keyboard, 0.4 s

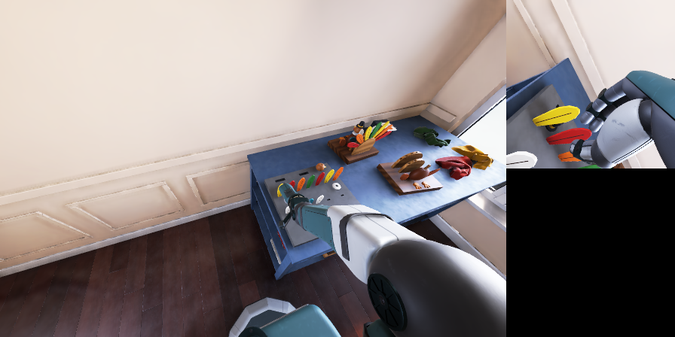R 155 651 383, 27 91 32, -40 -20 89, 23, tips 15 28 124, 21 65 125, 4 66 125. Base. Head 70 50. Camera 855, 0 77 64, 100 0 0

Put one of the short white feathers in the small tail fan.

> d10 f30 w2 e1
